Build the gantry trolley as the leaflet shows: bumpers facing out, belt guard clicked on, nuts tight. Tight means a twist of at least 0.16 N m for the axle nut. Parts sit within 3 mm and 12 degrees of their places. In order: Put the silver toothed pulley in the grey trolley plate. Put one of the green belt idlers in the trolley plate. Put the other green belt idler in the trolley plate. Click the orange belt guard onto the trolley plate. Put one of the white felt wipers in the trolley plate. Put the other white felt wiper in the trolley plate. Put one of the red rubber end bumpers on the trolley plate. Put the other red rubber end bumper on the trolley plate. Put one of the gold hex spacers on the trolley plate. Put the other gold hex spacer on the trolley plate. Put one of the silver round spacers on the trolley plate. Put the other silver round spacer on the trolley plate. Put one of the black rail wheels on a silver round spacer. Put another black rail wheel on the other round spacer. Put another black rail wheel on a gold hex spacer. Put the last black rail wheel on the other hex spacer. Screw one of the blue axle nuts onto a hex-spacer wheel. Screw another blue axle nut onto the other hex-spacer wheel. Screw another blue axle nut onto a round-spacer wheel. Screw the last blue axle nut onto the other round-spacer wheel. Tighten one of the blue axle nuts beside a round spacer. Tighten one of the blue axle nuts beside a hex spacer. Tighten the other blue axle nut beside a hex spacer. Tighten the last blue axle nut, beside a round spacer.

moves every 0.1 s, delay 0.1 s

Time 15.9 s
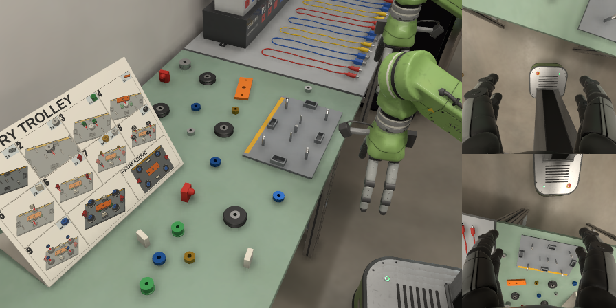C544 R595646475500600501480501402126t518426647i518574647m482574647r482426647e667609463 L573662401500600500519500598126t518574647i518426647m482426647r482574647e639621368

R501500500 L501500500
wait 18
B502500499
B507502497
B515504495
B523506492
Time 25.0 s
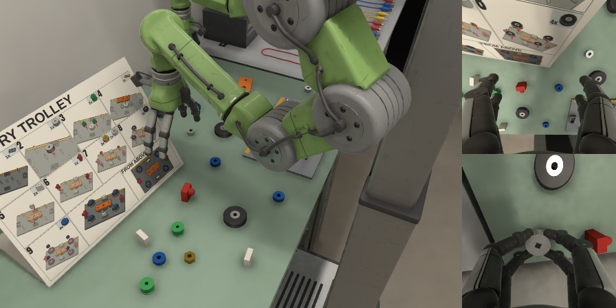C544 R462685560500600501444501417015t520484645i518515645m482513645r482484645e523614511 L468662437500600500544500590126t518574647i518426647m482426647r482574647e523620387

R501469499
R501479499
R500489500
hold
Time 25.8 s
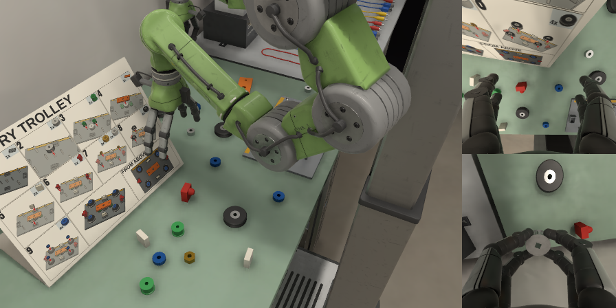C544 R462675560500600501444501417015t520484645i518515645m482513645r482484645e523611511 L468662437500600500544500590126t518574647i518426647m482426647r482574647e523620387

B493499500
Ri501470484m501474486r501531483 B481496500
B467493501
Rt498519491i501470484m501474486r501531483 B455491501
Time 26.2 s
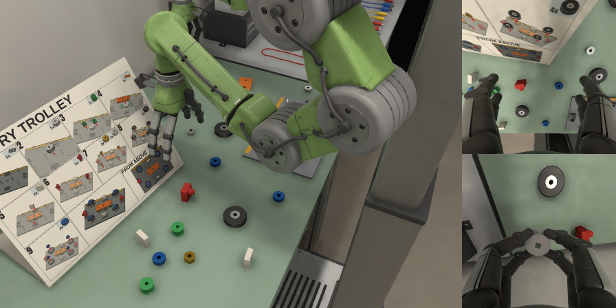C544 R468676558501600501444501417015t520484645i518515645m482513645r482484645e531611509 L474662435501600500544500590126t518574647i518426647m482426647r482574647e531620385

R508496498i501470484m501474486r501531483 B446489501
Ri501470484m501474486r501531483 B441488501
Ri501470484m501474486r501531483 B440488501
Ri502470484m502474486r502531483 B443489501
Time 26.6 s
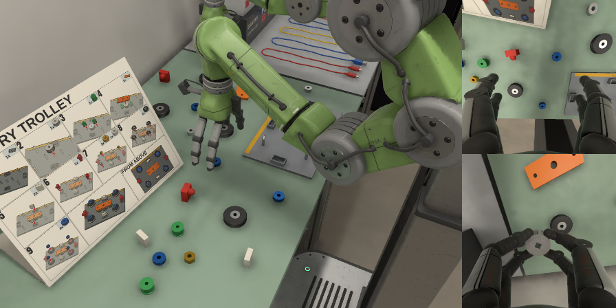C544 R491674552500600501444501417015t520484645i518515645m482513645r482484645e549612504 L497661428499600500544500590126t518574647i518426647m482426647r482574647e549620380

Ri502470484m502474486r502531483 B449490501
Ri502470484m502474487r502531483 B458492501
Ri502470484m502474487r502531483 B469494501
Ri502470484m502474487r502531483 B482497501
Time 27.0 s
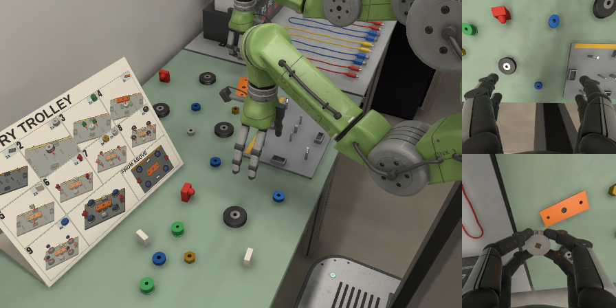C544 R511675546500600501445501417015t520484645i518515645m482513645r482484645e570611498 L517661423499600500543500590126t518574647i518426647m482426647r482574647e570620375

Ri502470484m502474486r502531482
Ri502470484m502474486r502531482
Ri502470484m502474487r502531483
Ri502470484m502474487r502531483
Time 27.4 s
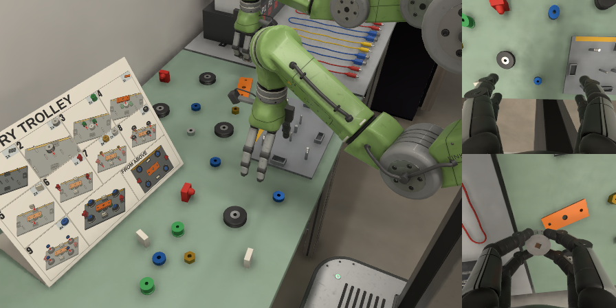C544 R513675545500600501445501417015t520484645i518515645m482513645r482484645e574611497 L519662422500600500543500590126t518574647i518426647m482426647r482574647e575620373

Ri502470484m502474487r502531483
Ri502470484m502474487r502531483
Ri502470484m502474487r502531483
Ri502470484m502474487r502531483
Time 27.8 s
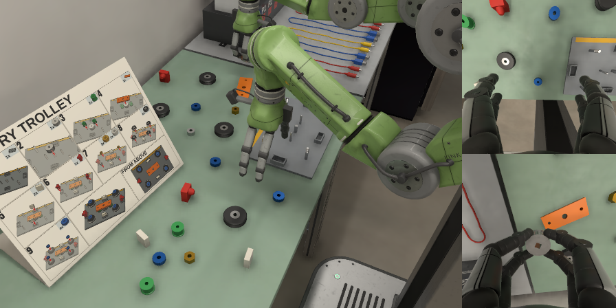C544 R513675545500600501445501417015t520484645i518515645m482513645r482484645e574611497 L520661422500600500543500590126t518574647i518426647m482426647r482574647e575620373

Ri502470484m502474487r502531483
Ri502470484m503474487r502531483
R502500494500502500500t497519491i503470484m503474487r503531483 L496501497500497500500
R508500483500506500500i503470484m503474487r503531483 L489503493500492500500
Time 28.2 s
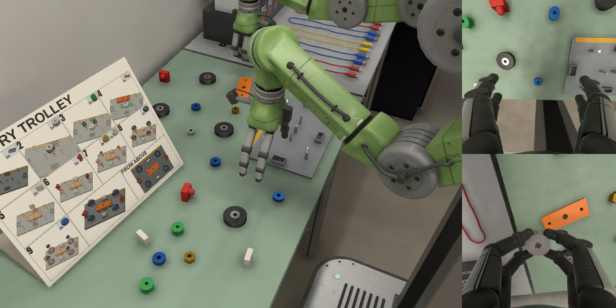C544 R513675545500600501445501417015t520484645i518515645m482513645r482484645e574611497 L519662422500600500543500590126t518574647i518426647m482426647r482574647e575620373

R515501470500511500500i503470484m503474487r503531483 L478506486500483500500t500495500i500505500m500505500r500495500
R521502456500518500500i503470484m503474486r503531482 L465509475500472501500t500489500i500511500m500511500r500489500
R525504445500523500500i503470484m503474486r503531482 L457512466500464501500t500488500i500512500m500512500r500488500
R526504441500525499500i503470484m503474486r503531482 L455514462500460500500t500490500i500511500m500511500r500489500
